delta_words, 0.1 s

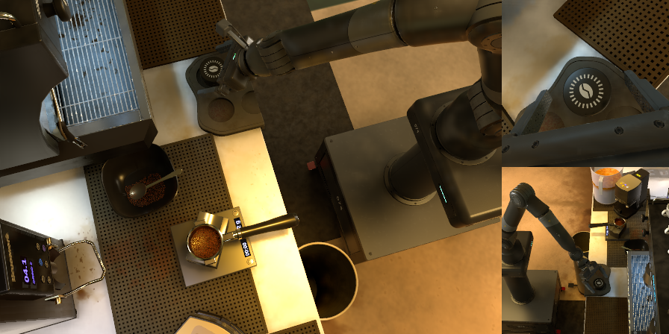R -66 993 518, -63 74 21, 32 1 95, 110. Camera 1031, 2 96 28, 100 -2 0

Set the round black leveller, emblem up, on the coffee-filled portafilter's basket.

R right 0 tipaway 0 close 40
